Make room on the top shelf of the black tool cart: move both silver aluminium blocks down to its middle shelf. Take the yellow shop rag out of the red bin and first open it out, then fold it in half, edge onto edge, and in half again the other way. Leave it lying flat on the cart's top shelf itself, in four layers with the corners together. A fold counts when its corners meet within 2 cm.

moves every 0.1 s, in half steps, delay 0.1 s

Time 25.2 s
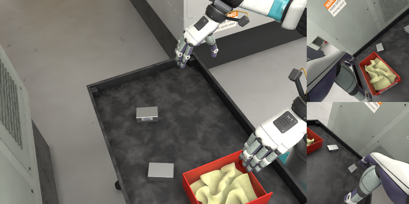C548 R521652430500600500407500464093t515490622i521603619m504605623r487605619l472601598e551640513 L553656346500600500593500536093t515510622i521397619m504395623r487394619l472398598e630640301

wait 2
R496500498501496498500
R490500497504492497500
R484500497504486497500
R478500494504480495500e491514487 L502498501
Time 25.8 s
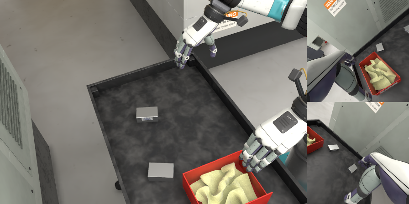C548 R520653429501600502409502460093t515490622i521603619m504605623r487605619l472601598e551641513 L553656346500600500593500536093t515510622i521397619m504395623r487394619l472398598e630640301

R472502493505476494500e487518480
R466504492506472492500e486520478
R461506492505466494500e487516476
R457512492504462493500e487520476
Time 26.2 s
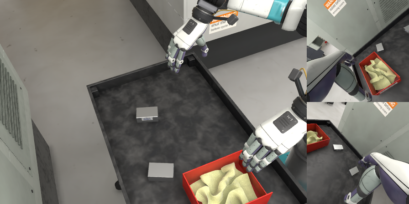C548 R513653428506600507419509442093t515490622i521603619m504605623r487605619l472601598e548645508 L553656346500600500593500536093t515510622i521397619m504395623r487394619l472398598e630640301

R453516492501460494500e486526473
R448522492498458495500e485528471
R447528494496456498500e487530471
R448534497494456499500e491536473
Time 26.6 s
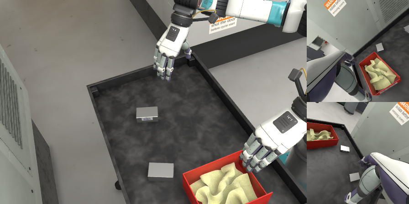C548 R502658426508599509442512420093t515490622i521603619m504605623r487605619l472602598e545651501 L553656346500600500593500536093t515510622i521397619m504395623r487394619l472398598e630641301

R448538497491458500500e492534471
R448546497488460501500e491534469
R452552499485462504500e494532477
R455554500484466506500e495532478
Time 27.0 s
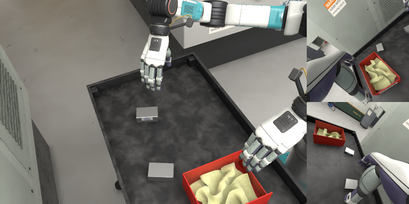C548 R490667425507600504470505405093t515490622i521603619m504605623r487605619l472602598e543658495 L553656346500600500593500536093t515510622i521397619m504395623r487394619l472398598e630640301

R462552501486470506500e496532476
R466552501486474506500e498530477
R471550499486478506500
R478544500488482505500
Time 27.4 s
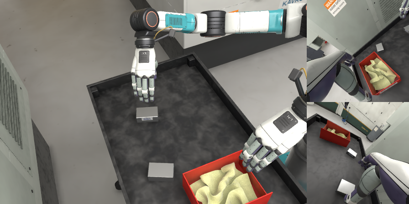C548 R482679425503600493492493401093t515490622i521603619m504605623r487605619l472602598e543665490 L553656346500600500593500536093t515510622i521397619m504395623r487394619l472398598e630640301

R484536501491486505500
R488526501493492505500
R495516502496496505500
R499506502
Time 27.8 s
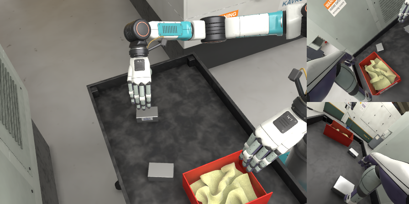C548 R478687425500599486502486401093t515490622i521603619m504605623r487605619l472602598e543668488 L553656346500600500593500536093t515510622i521397619m504395623r487394619l472398598e630640301

hold
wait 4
R502498501
hold
hold
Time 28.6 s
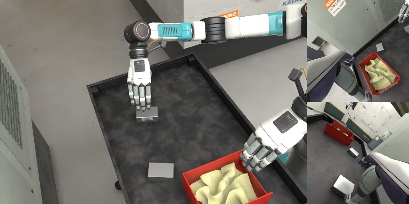C548 R478687425500599486502486401093t515490622i521603619m504605623r487605619l472602598e543668488 L553656346500600500593500536093t515510622i521397619m504395623r487394619l472398598e630640301

R500518500i500499500m500499500r500499500
R500540500t500504500i500496501m500496500r500496500l500497502
R500554500t500508500i500494502m500493500r500493500l500495503
R499558502500498500500t500510500i500492503m500490500r500491500l500493504
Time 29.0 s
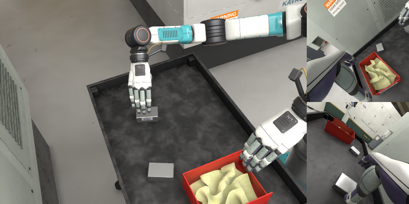C548 R478695425500599486502486401092t515494622i521600620m504601623r488601620l472599600e544671489 L553656346500600500593500536093t515510622i521397619m504395623r487394619l472398598e630640301

R499556502t500510500i500493502m500490500r500490500
R500552500t500504500i500497501m500495500r500496500l500496502
R500546500t500504500i500497501m500496500r500497500l501497501
R500538500t500503500m500499500
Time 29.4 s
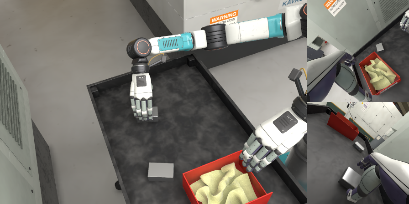C548 R478707425500599486503486401076t515502622i521594622m504593623r488593620l472593603e545677488 L553656346500600500593500536093t515510622i521397619m504395623r487394619l472398598e630640301

R500520500t501514500i500492501m500496500
R502506501t500501500i500499500m500499500r500499500
R502498501t500507500i500495501m500497500
Rt499495500l499503499
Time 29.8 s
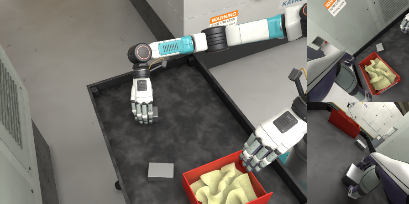C548 R478710425500599486503486401066t515509622i521589623m504590623r488592620l473592603e546678488 L553656346500600500593500536093t515510622i521397619m504395623r487394619l472398598e630640301

Rt500501500i500493500m500495500r500496500l500501500
Ri500497500m500495500
Rt500503500i500498500m500495500r500496500l500498501
Ri500496500m500495500r500496500l500496501
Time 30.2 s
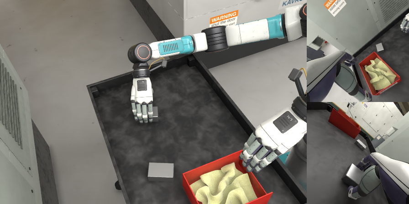C548 R478709425500599486503486401059t515510622i521583623m504584623r488588620l472592603e546678488 L553656346500600500593500536093t515510622i521397619m504395623r487394619l472398598e630640301

Rt500502500i500496500m500495500r500496500l500496502
Rt500502500m500495500r500496500l500498501
Rt500502500i500497500m500495500r500496500
Rt500502500i500497500m500495500r500495500l500498501
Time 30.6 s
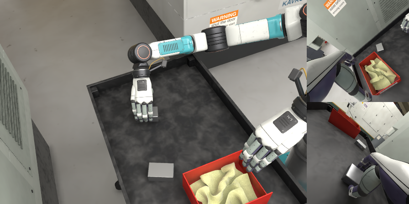C548 R478709425500599486503486401052t515512622i521580623m504579623r488583620l472589604e546678488 L553656346500600500593500536093t515510622i521397619m504395623r487394619l472398598e630640301

Rt500503500i500496500m500499500r500495500l500496501
Rt500503500i500496500m500501500r500495500l500496501
Rt500500499i500499500m500498500r500494500l500496501
Rt501514497i500492499m500494499r500493500l500494502
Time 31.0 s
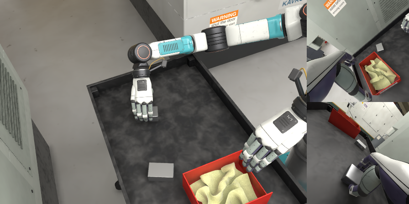C548 R478709425500599486503486401049t515514622i521578623m504578623r488577620l472585605e546678488 L553656346500600500593500536093t515510622i521397619m504395623r487394619l472398598e630640301

Rt502529492i499484497m500490497r500496499l500492502
Rt503539487i499479496m500488497r500494499l500490502
hold
Rt503538487i500478496m500487497l500495500
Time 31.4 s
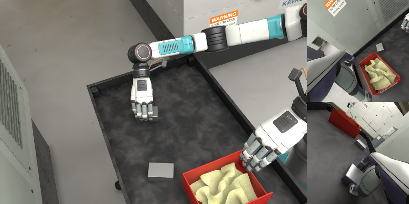C548 R478709425500599486503486401045t516516622i520576623m504576623r487576620l472574608e546678488 L553656346500600500593500536093t515510622i521397619m504395623r487394619l472398598e630640301

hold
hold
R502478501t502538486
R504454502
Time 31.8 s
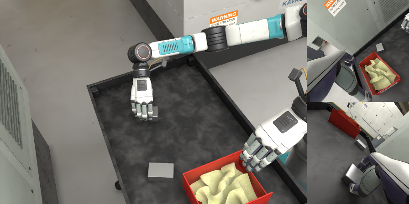C548 R478708425501599487503487401044t516516622i521575623m503575623r487575620l472572607e545677488 L553656346500600500593500536093t515510622i521397619m504395623r487394619l472398598e630640301

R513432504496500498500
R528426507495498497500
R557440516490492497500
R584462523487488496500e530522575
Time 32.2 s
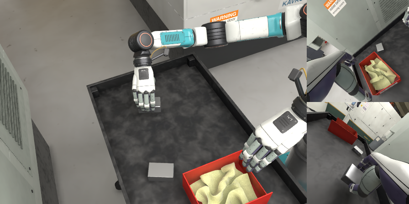C548 R485694426502598482505482402044t516517622i521576623m503575623r487575620l472572607e547676495 L553656346500600500593500536093t515510622i521397619m504395623r487394619l472398598e630640301

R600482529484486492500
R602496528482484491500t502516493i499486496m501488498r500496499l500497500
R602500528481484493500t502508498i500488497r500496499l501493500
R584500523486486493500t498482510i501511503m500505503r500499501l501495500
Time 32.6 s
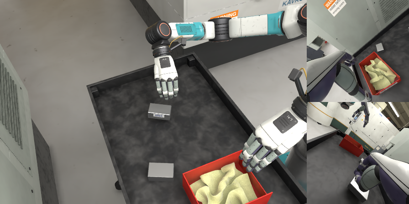C548 R507691432508595470515469406000t517549613i520557621m505557619r488568618l472569607e557683512 L553656346500600500593500536093t515510622i521397619m504395623r487394619l472398598e630640301

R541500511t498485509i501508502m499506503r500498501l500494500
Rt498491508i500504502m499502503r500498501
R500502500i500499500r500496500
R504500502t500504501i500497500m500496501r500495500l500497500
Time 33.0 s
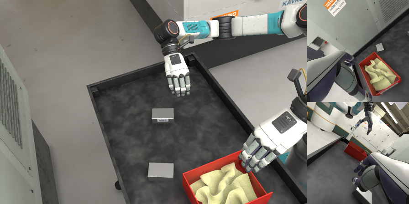C548 R512692433512594468517467407009t515537622i521563623m504560623r488565619l472563607e559684515 L552656346500600500593500536093t515510622i521397619m504395623r487394619l472398598e630640301

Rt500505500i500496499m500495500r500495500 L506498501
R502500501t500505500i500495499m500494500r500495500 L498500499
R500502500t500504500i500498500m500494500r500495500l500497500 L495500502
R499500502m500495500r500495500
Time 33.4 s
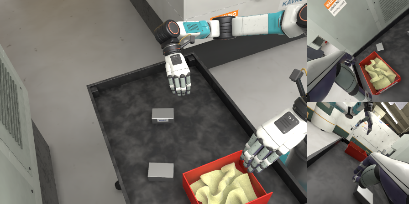C548 R512692433512594468517466407000t515543622i521558622m504554623r488559619l472560607e559684515 L553656346500600500593500536093t515510622i521397619m504395623r487394619l472398598e630640301

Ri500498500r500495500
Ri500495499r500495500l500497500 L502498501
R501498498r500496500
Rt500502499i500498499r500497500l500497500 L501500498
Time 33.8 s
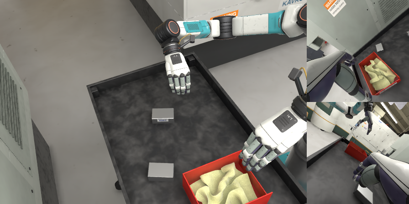C548 R512691434512594468517466407000t515543623i521555621m504552623r488553619l472557608e560684515 L553656346500600500593500536093t515510622i521397619m504395623r487394619l472398598e629640301

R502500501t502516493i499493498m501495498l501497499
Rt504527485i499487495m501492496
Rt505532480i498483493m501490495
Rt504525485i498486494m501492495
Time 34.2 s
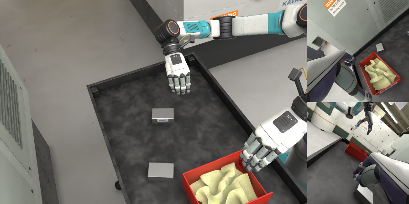C548 R512692434512594468517466407000t515549620i524554621m504549622r488551619l473554607e560684515 L553656346500600500593500536093t515510622i521397619m504395623r487394619l472398598e630640301

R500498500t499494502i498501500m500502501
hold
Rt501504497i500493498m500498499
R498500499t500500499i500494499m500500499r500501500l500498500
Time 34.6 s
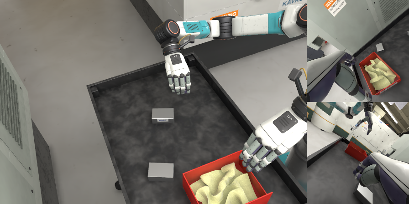C548 R512691434512594468517466407000t515552618i523556621m504549622r488551619l473554607e559684515 L553656346500600500593500536093t515510622i521397619m504395623r487394619l472398598e630640301

R492500494502504501500t499488502i501504501m499509502r499510502l498506501
R483502489505508503500t498467505i500523503m498530504r499525502l496522501
R475502483507508504500t499459504i501533502m498537503r500532501l498532499
R469502481510510503500t499460502i501527500m500531500r501524499l501525498
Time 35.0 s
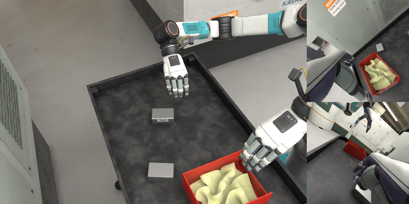C548 R509692432509595471513470406034t513526623i524575624m502574626r487574622l469573608e557684513 L553656346500600500593500536093t515510622i521397619m504395623r487394619l472398598e630640301

R469504481510510503500t500475499i498518498m502515498l502515497
R469504481509510504500t500488499i498508499m502508498r500509498l502509497
R469504481509512504500t501497499i498504499l501506498
R469502481509512504500i499500500
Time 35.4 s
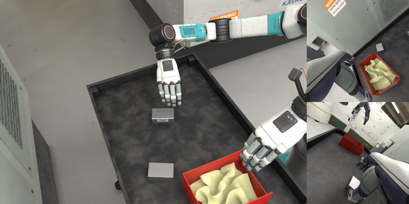C548 R501693428505597477506477403074t514503622i523592622m504591623r487590620l472590604e554682507 L553656346500600500593500536093t515510622i521397619m504395623r487394619l472398598e630640301

R470502479509510504500
R469502481509510504500
R471502481509510504500t500501500i499500500
R476502486507510504500t501501501i499499500m500499500
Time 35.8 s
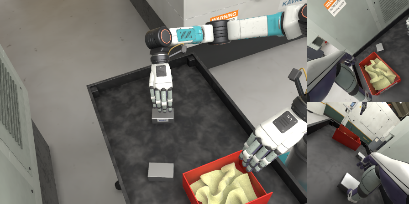C548 R494694423501599484499484401074t514503621i522592622m504592623r487591619l472591604e550680501 L553656346500600500593500536093t515510622i521397619m504395623r487394619l472398598e630640301

R487500491
R496500498
hold
hold
hold
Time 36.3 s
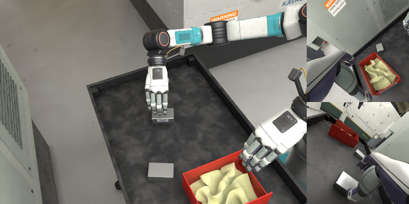C548 R492694422500599486497486401072t515504622i521590622m504591623r487592619l472591604e549679499 L553656346500600500593500536093t515510622i521397619m504395623r487394619l472398598e629640301

hold
hold
R502500501
hold
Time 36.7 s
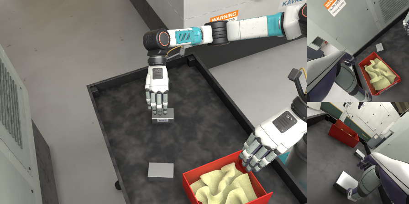C548 R492695422500599486497486401072t515504622i521590622m504591623r487592619l472591604e549679500 L553656346500600500593500536093t515510622i521397619m504395623r487394619l472398598e629640301

R502498501
hold
hold
R500514500
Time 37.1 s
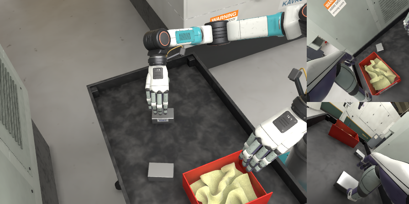C548 R492694423500599486497486401072t515504622i521590622m504591623r487592619l472591604e549679500 L553656346500600500593500536093t515510622i521397619m504395623r487394619l472398598e629640301

R501528498
R502534501
R502534501502500501500
R502534501
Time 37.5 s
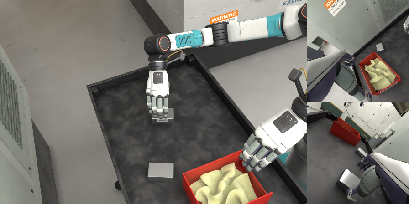C548 R492702422499599486497486401072t515504622i521591622m504591623r487592619l472591604e551682500 L553656346500600500593500536093t515510622i521397619m504395623r487394619l472398598e630640301

R500534500
R500532500
R502528501
R502516501
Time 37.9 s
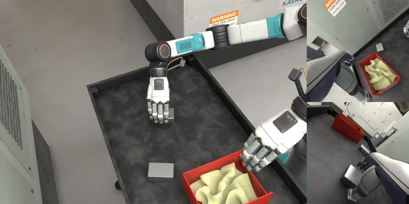C548 R492709422499599486497486401072t515504622i521591622m504591623r487592619l472591604e552685500 L553656346500600500593500536093t515510622i521397619m504395623r487394619l472398598e629640301

hold
hold
Rt500501500i500495501m500499500r500498500l500499501
Rt500504500i500491501m500495500r500494500l500496501
Rt500504500i500493501
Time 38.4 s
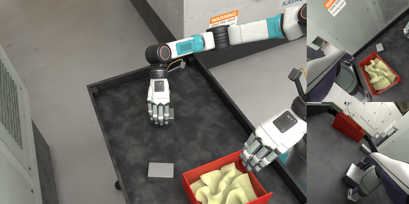C548 R493709422499599486497486401070t515504622i521588623m504590623r487590619l472591604e552686500 L553656346500600500593500536093t515510622i521397619m504395623r487394619l472398598e629640301

Rt500504500i500497500m500495500r500494500l500497501
Rt500503500m500495500r500495500l500501500
Rt500503500m500495500r500495500
Rt500503500i500498500m500495500r500495500l500498501
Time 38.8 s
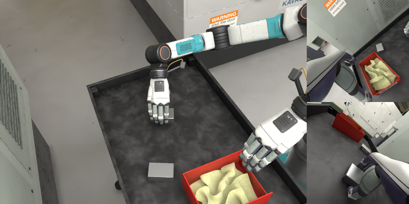C548 R493709422499599486497486401059t515509622i521583623m504584623r487583619l472588605e552686500 L553656346500600500593500536093t515510622i521397619m504395623r487394619l472398598e629640301

Rt500504500m500495500r500495500l500496501
Rt500504500i500498500m500494500r500495500l500496501
Rt500504500m500494500r501500500l501497501
Rt500503500i500499500m500494500r500501500l500499500
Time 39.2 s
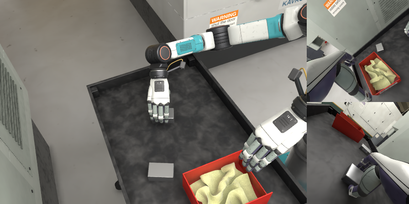C548 R493709422499599486497486401051t515513622i521581623m504578623r487578619l472584606e552686500 L553656346500600500593500536093t515510622i521397619m504395623r487394619l472398598e629640301

Rt500499500i500498500m500500499r500502500l500499500
Rl500496501
Rm500500499l500497501
Ri500498500l500499500
Rm501500500l500497501
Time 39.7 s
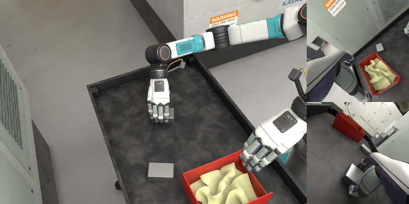C548 R493709422499599486497486401051t515513622i521579623m504578623r487580619l472581607e552686500 L553656346500600500593500536093t515510622i521397619m504395623r487394619l472398598e629640301

Rm501500500l500495501
Rt500509499i500500499m500498500r500499500l500496501
Rt501524495i500492499m500494499r500497500
Rt503537488i499484498m500490498r500495500 L502498501
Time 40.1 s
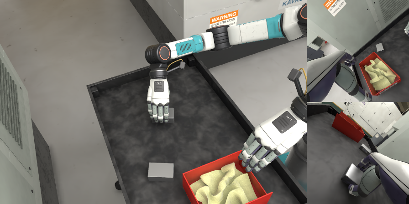C548 R493710422499599487497487401047t515516622i521578623m504578623r487579619l472576607e552686500 L553656346500600500593500536093t515510622i521397619m504395623r487394619l472398598e630640301

Rt504538486i499480497m500487497r500494499
R501498498t504538485i499477496m500485496l500499500 L500500500
R498498499t503537486i500477496m500484496r501494499l500497500 L500498500
R499498502 L500498500
